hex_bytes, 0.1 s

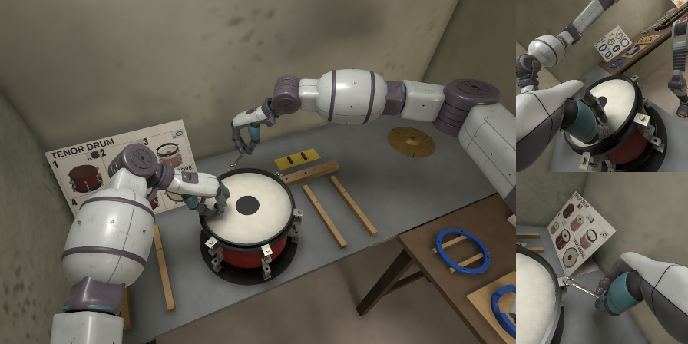R -43 681 712, -6 99 -10, -89 0 46, 4, tips 21 45 154, 30 70 155, 6 70 154. L -127 672 455, 16 99 5, -95 17 -25, 6, tips 21 -45 154, 30 -71 155, 6 -72 154. Base. Camera 877, 0 75 66, 100 0 0

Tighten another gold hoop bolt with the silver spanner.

7DB8107D9800800800FFF800800800800800800800800800800800800800800800E62800800800800800800800800800800800800
